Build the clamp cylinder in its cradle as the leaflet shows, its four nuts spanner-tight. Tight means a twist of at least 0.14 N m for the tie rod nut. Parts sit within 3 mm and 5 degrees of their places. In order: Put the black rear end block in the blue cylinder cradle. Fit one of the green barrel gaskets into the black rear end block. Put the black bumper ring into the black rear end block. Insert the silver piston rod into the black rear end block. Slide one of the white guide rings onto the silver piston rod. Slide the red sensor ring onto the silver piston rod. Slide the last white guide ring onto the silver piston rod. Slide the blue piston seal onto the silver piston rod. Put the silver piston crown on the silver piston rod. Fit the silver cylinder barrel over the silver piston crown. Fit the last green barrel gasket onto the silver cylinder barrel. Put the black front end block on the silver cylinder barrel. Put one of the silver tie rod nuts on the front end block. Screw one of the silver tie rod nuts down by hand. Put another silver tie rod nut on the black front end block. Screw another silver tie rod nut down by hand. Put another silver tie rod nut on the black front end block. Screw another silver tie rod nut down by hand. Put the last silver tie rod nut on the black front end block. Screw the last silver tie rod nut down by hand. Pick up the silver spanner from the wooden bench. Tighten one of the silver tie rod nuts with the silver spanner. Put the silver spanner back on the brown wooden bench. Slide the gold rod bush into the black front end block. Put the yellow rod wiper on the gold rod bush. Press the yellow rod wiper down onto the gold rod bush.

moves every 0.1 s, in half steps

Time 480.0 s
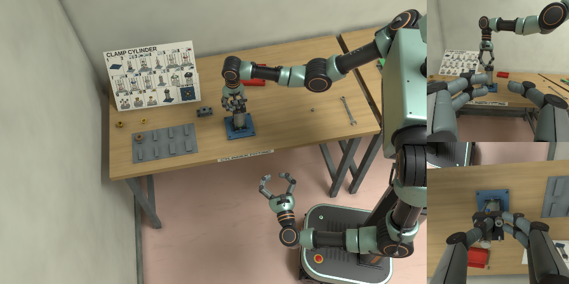C556 R492817501500600500402500479015t500484646i512515646m488515646e570759486 L526809413485491598599498515029t500524629i512477631m488477631e608784343

hold
hold
Rt500506499i500497500m500497500
Ri500496500m500496500
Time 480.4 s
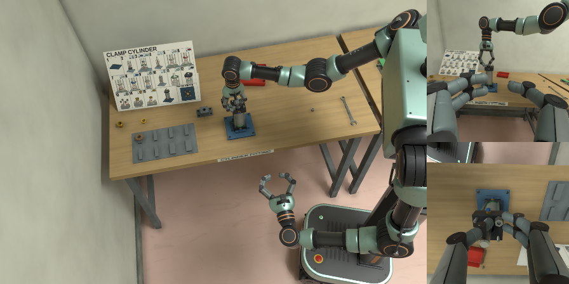C556 R492817501500600500403500474014t500484646i512515646m488515646e570759486 L526809413485491598599498515029t500524629i512477631m488477631e608784343

Rt500506499m500496500
Rt500500499i500496500m500496500
Rt500499500i500496500m500496500
Ri500496500m500495500
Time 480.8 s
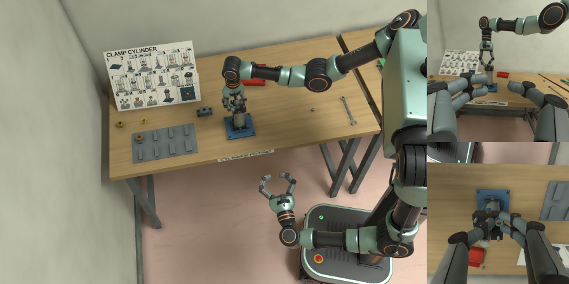C556 R492817501500600500403500475006t500487645i512510646m488510647e570759486 L526809413485491598599498515029t500524629i512477631m488477631e608784343

R504498499500502500500i500496500m500498500
R504498499500512500500i500495500m500501500
R504498499500522500500t500502499i500499500m500498499
R504498499498534501500t500505498i500499499m500495498
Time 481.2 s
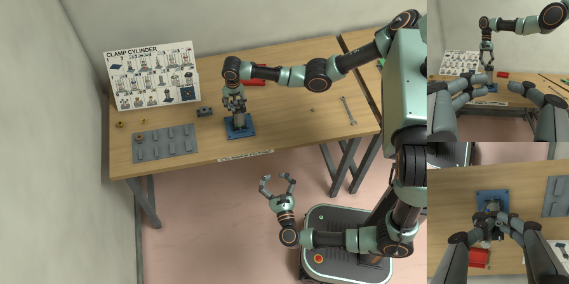C556 R492817500500600500401500486005t500487646i512507647m488510647e570759486 L526809413485491598599498515029t500524629i512477631m488477631e608784343

R504498499498540501500t500507497i500498498m500493497
R502498499500542500500
R502498499500542500500
R504498499500544500500t500505498
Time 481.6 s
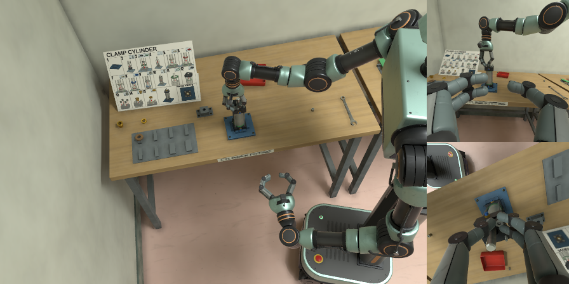C556 R491817500500600500401500512003t500488645i512507646m488509646e569759486 L526809413485491598599498515029t500524629i512477631m488477631e608784343

R504498499500544500500i500498499
R504498499500544500500m500493498
R502498499500542500500i500497499
R502498499500542500500t500506498
